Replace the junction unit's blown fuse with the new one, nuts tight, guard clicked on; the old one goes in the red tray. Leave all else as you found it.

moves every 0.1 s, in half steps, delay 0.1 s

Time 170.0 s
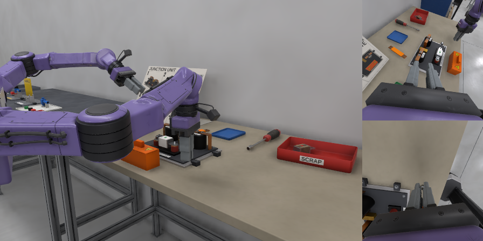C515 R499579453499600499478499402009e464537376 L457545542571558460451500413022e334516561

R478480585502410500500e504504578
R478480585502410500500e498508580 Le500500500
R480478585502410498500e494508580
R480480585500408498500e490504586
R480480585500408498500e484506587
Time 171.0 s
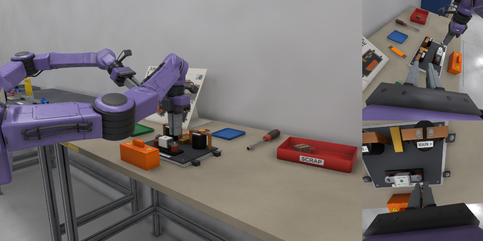C515 R491573486500600499585500447009e459538411 L457545542571558460451500413022e334516561

R497528514500484498500
R500524506
R500512500500498500500
R500506500
hold
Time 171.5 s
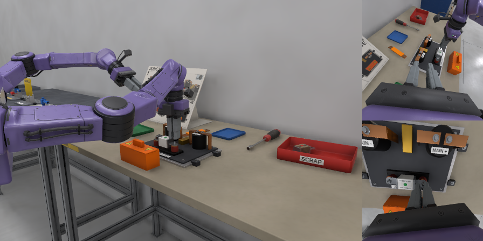C515 R491577488500600500588500453009e458541413 L457545542571558460451500413022e334516561

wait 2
R498502500
R498504500e498510498
R498510498
R500512498
R500514498
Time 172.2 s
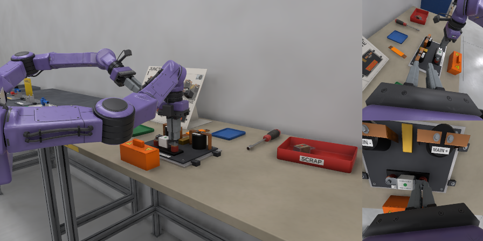C515 R490579488500600500588500453009e458542412 L457545542571558460451500413022e334516561

R500512500
R500510500
hold
hold
R500502500500550500500
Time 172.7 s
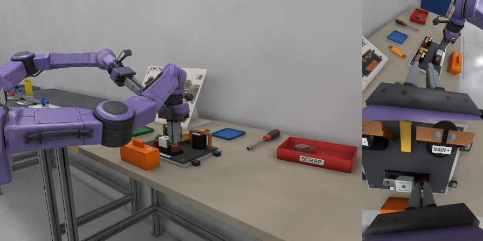C515 R490580488500600500588500453009e458543412 L457545542571558460451500413022e334516561

R500500500500598500500e502486492
R498500500500636500500
R498500500500642500500e504480496
R500500500500642500500
R500500500500642500500e502480494
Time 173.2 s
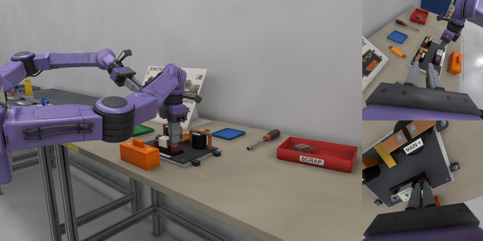C515 R490580488500600500529500404009e459539411 L457545542571558460451500413022e334515561

R500500500500642500500
R500500500500644500500e502476498
R500500500498644500500
R500500502498644500500e496476498
R500500500498642500500
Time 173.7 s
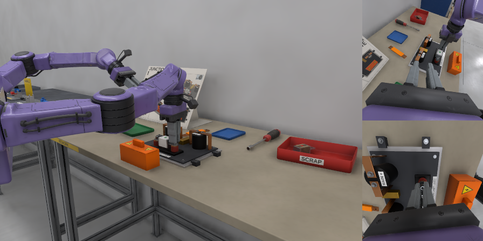C515 R490581488500600500429500430009e459533410 L457544542571558460451500413022e334515562

R500500500500642500500e498476498
R500500500500642500500
R500500500500644500500e498478502
R500500500500644500500
R500500500500644500500e496478498
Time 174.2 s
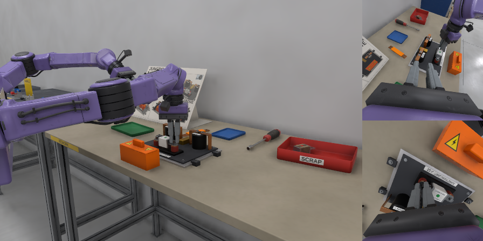C515 R491581488500600500405500530009e458527410 L457544542571558460451500413022e334516561

R500500500500644500500
R500500500500642500500e494474500
R500500500500642500500
R500500500500642500500e494476504
R500500500500644500500
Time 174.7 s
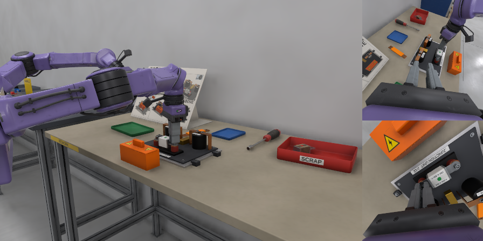C515 R491581488500600500482500598009e457521411 L457544542571558460451500413022e334516561

R500500500500644500500e492476504
R500500500500644500500
R500500500500636500500
R500500500500594500500e492480506
R500500500500548500500
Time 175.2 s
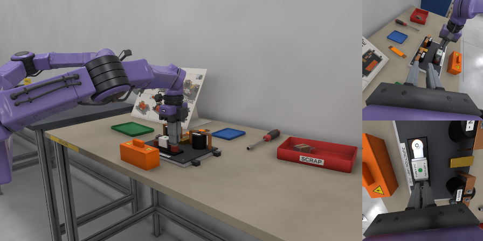C515 R491581488500600500578500563009e455515412 L457544542571558460451500413022e334516561

hold
hold
hold
R500500500500500500510
R500500500500500500508
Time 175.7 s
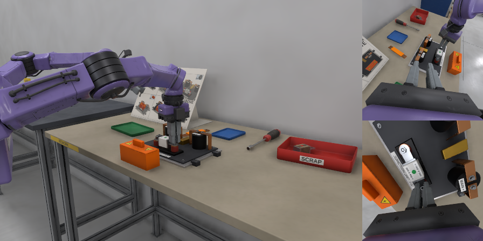C515 R491581488500600500585500553017e455515412 L457545542571558460451500413022e334515561

hold
hold
R500500500500492500500
R500500500500452500500
R500500500500406500500e508520494
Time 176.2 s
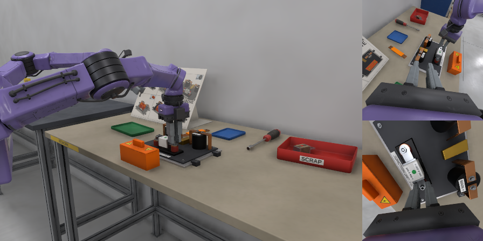C515 R491581488500600500576500565017e455515412 L457545542571558460451500413022e334515561

R500500500500370500500
R500498500500360500500e510530491
R500500498500356500500
R500500500500356500500e508530492
R498500500500356500500
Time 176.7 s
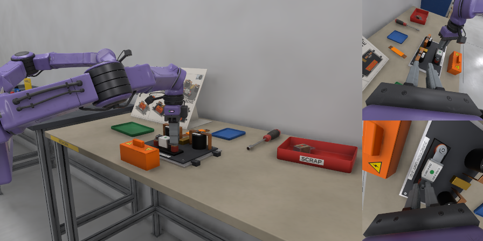C515 R491581488500600500480500598017e457521411 L457545542571558460451500413022e334516561

R496500502500356500500e508532498
R496500500500356500500
R498500500500356500500e506532498
R500500498500358500500
R500500500500358500500e504532500
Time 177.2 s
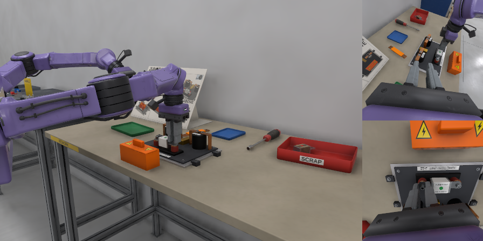C515 R491581488500600500407500538017e459528410 L457545542571558460451500413022e334516561

R498500500500356500500
R496500500500356500500e502530500
R496500500500356500500
R500500500500356500500e500530504
R502502500500356500500
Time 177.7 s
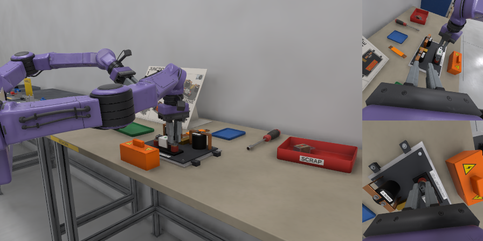C515 R490581488500600500424500435017e459533410 L457544542571558460451500413022e334516561

R500500500500358500500e500528504
R500500500500358498500
R498500500500356498500e498530504
R500500500500356500500
R498500502500356500500e496530508
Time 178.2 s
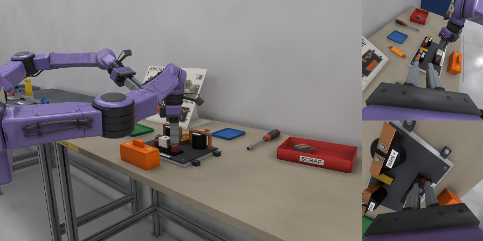C515 R491581487500600500522500402017e459539411 L457545542571558460451500413022e334516561

R496500502500356500500
R498500500500364500500
R500500498500406500500e498514504
R502500500500452500500
hold
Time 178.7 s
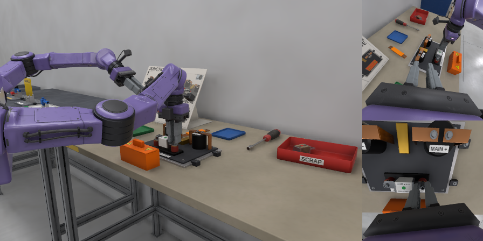C515 R491581488500600500588500452017e458543412 L457545542571558460451500413022e334516561

hold
R498500500
R498500500500500500483
hold
hold
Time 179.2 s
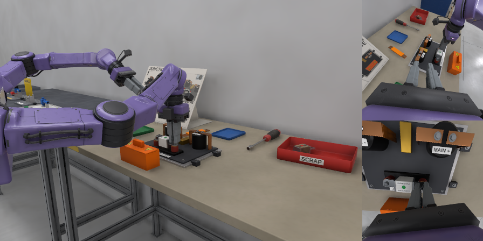C515 R491581488501600500588499453009e458543412 L457545542571558460451500413022e334516561

hold
R500500500500508500500
R500500500500550500500
R500500500500596500500e502484494
R500500500500630500500
R500500500500640500500e502482496
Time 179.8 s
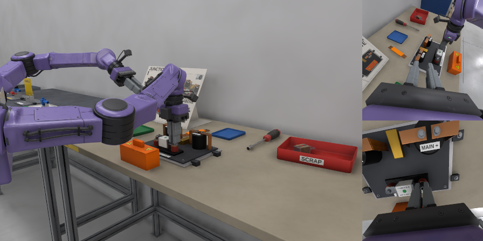C515 R491581488500600500559499419009e458541412 L457545542571558460451500413022e334516561

R498500500500644500500
R498500500500644500500e502480494
R498500500500644500500
R498500500500642500500e502478498
R498500500500642500500
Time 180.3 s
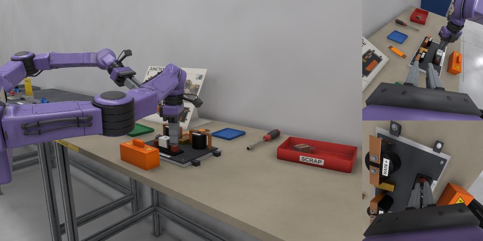C515 R491581488500600500455500411009e459536411 L457545542571558460451500413022e334515562

R498500500500644500500e500478496
R500500500500644500500
R500500500500644500500e498478498
R500500502500642500500
R500500502500644500500e496474500
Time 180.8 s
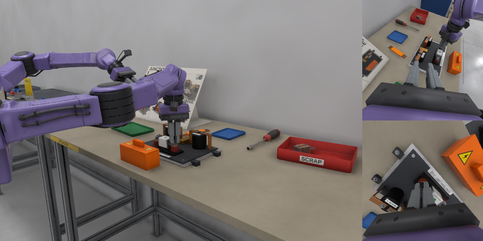C515 R491581487500600500400500498009e459530410 L457545542571558460451500413022e334516561

R500500502500644500500
R500500502500644500500e496476500
R500500502500642500500
R500500502500642500500e494476502
R500500500500644500500
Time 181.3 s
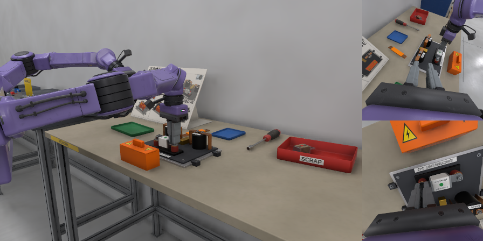C515 R490581488500600500452500588009e458524411 L457544541571558460451500413022e334515561

R502500500500644500500e492474502
R502500500500644498500
R502500500500642498500e492476504
R502500500500644498500
R502500500500636500500
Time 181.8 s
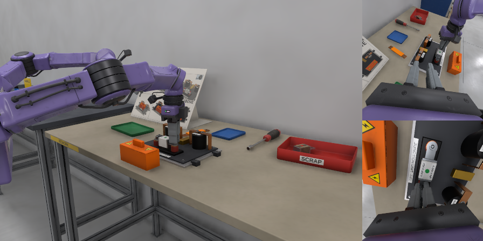C515 R490581488500600500565500576009e456518412 L457545542571558460451500413022e334516561

R502500500500596500500e492482504
hold
hold
hold
hold
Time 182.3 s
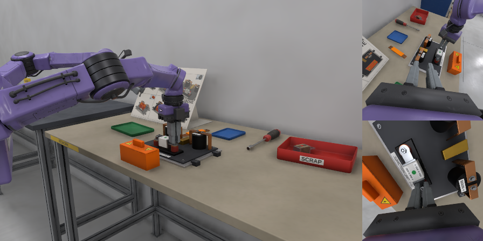C515 R490581488500600500585500553009e455516412 L457545542571558460451500413022e334516561

R500500500500500498510
R500500500500500500508
hold
R500500500500500500500
R500500500500492500500
R500498500500452500500
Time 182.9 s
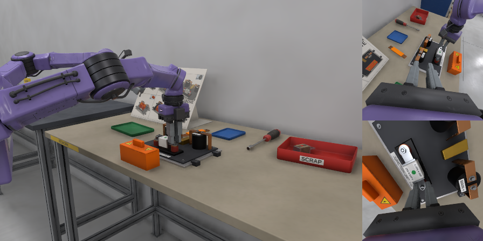C515 R491581488500600500585500553017e455516412 L457545542571558460451500413022e334516561

R500500500500404500500e508520492
R500500498500370500500
R500500498500358500500e512530491
R500500498500358500500
R498500500500356500500e510532495
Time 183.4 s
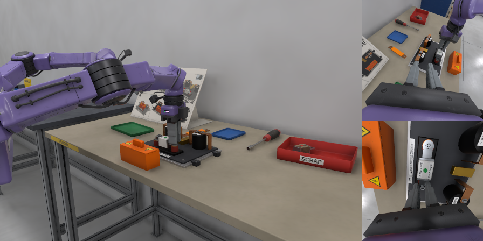C515 R491581488500600500523500597017e457520411 L457545542571558460451500413022e334516561

R500500500500356500500
R496500502500356500500e508534498
R496500500500356500500
R498500500500358500500
R500500500500358500500e504528500
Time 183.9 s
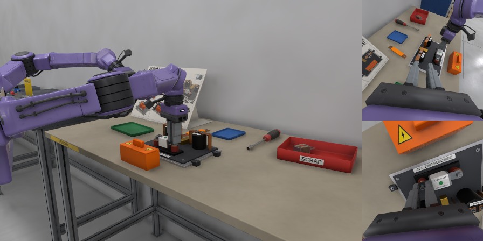C515 R490581488500600500424500565017e458527410 L457545542571558460451500413022e334516561

R500500500500358500500
R498500500500356500500e504534502
R496500500500356500500
R496500500500356500500
R500500500500356500500e500528504
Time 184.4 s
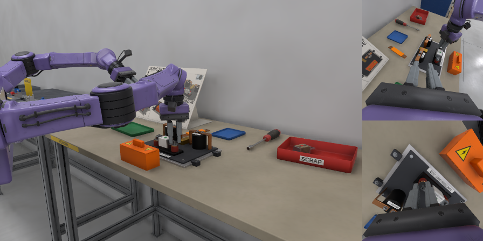C515 R490581488500600500407500464017e459533410 L457544542571558460451500413022e334515561

R502500500500356500500
R500502500500356500500
R500500500500356498500e498524504 Le498500500
R498500500500356500500
R500498500500358500500e496530506
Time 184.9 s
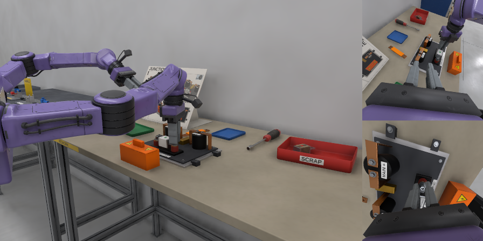C515 R491581488500600500490500401017e459538411 L457545542571558460451500413022e334516561

R498500502500356500500
R496500502500356500500e496526508
R498500500500364500500
R498500500500406500500
R502500498500452500500
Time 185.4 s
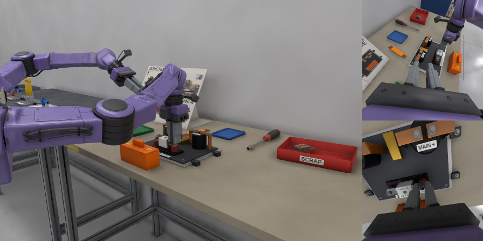C515 R490581488500600500582500443017e458543412 L457544542571558460451500413022e334516561

R500500500
R498500500
hold
hold
hold
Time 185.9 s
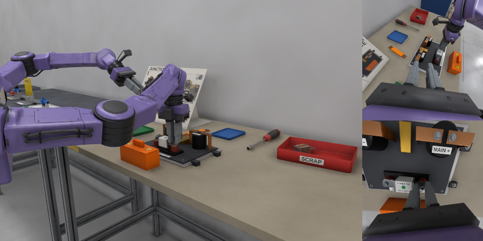C515 R491581488500600500588499453017e458543412 L457545542571558460451500413022e334516561

R500500500502500500483
hold
hold
hold
R500500500500526500500e500500502
R500500500500572500500
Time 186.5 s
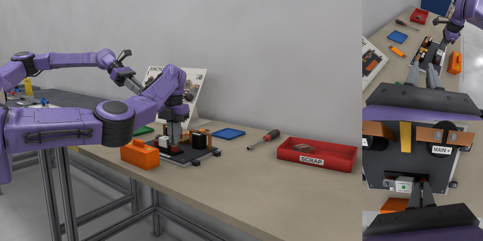C515 R491581488500600500588500453009e458543412 L457545542571558460451500413022e334516561

R500500500500616500500e502488498
R500500500500638500500
R500500500500642500500
R500500500500644500500e502478494
R500500500500644500500
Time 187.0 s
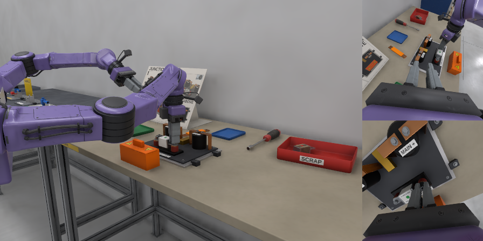C515 R491581488500600500519500402009e459538411 L457545542571558460451500413022e334516561

R500500500500644500500
R500500500500642500500e500476494
R500500500500642500500
R500500500500644500500e500480500
R500500500500644500500
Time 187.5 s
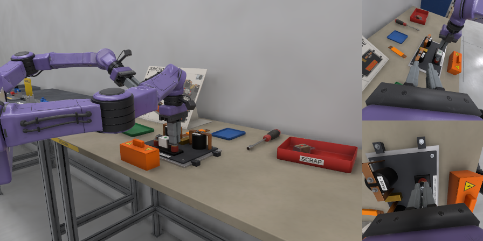C515 R491581488500600500422500437009e459533410 L457545542571558460451500413022e334516561

R500500500500644500500
R500500500500644500500e498476500
R500500500500644500500
R500500500500642500500
R500500500500642500500e496474504
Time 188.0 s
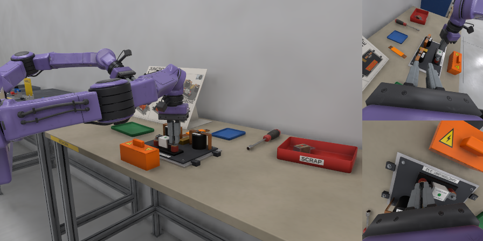C515 R490581488500600500414500550009e458527410 L457545542571558460451500413022e334516561

R500500500500642500500
R500500500500644500500
R500500500500644500500e492470502
R500500500500644500500
R500500500500644500500e492476504
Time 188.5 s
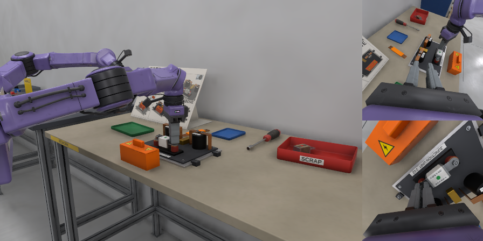C515 R490581488500600500505500600009e457521411 L457545542571558460451500413022e334516561

R500500500500644500500
R500500500500642498500e490474503
R500500500500616498500
R500500500500570500500
R500500500500528500500
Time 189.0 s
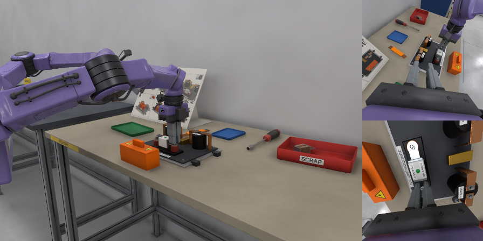C515 R490581488500600500583500555009e455516412 L457544542571558460451500413022e334516561

hold
hold
hold
R500500500500500500510
R500500500500500500508
hold
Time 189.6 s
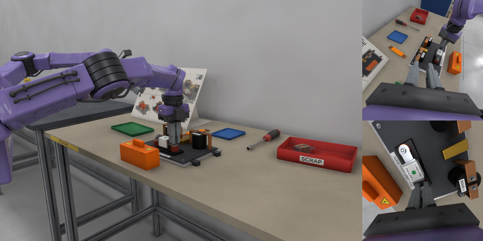C515 R490581488500600500585500553019e455516412 L457545542571558460451500413022e334516561

hold
R500500500500474500500
R500498500500428500500e508518494
R500500500500384500500
R500500498500362500500
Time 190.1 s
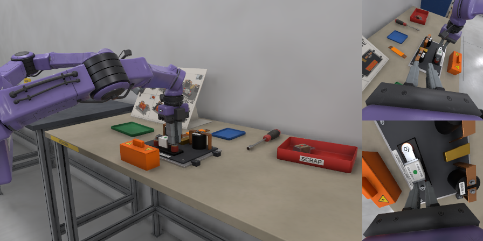C515 R490581488500600500570500572017e456518412 L457545542571558460451500413022e334516561

R502500498500358500500e510530493
R500500500500356500500
R500500500500356500500e510536497
R496500500500356500500
R494500500500356500500
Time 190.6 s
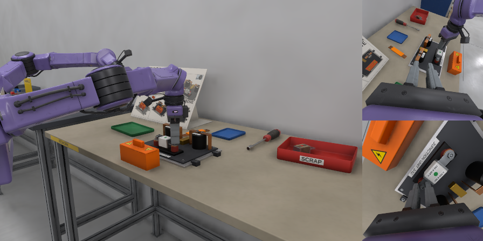C515 R491581488500600500470500595017e458524410 L457545542571558460451500413022e334516561

R496498500500356500500e506530500
R500500500500356500500
R502500500500358500500
R498502500500356500500e504526504
R496500500500356500500
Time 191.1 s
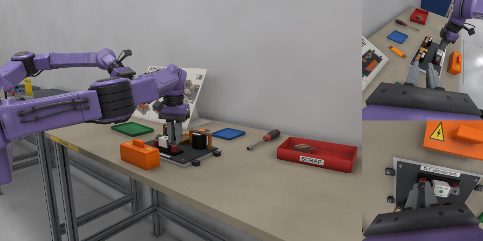C515 R491581488500600500402500517017e459530410 L457545542571558460451500413022e334516561

R496500500500356500500e502532502
R498500500500358500500
R500502500500358500500e500528504
R502500500500356500500
R500500500500356500500e498528504 Le500500500
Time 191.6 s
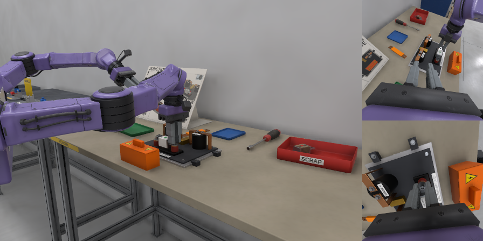C515 R490581488499600500439500421017e459536411 L457545542571558460451500413022e334515561

R500500500500356498500
R498500500500356498500e498530502
R498500500500356500500
R496500502500356500500e496528508
R496498502500356500500
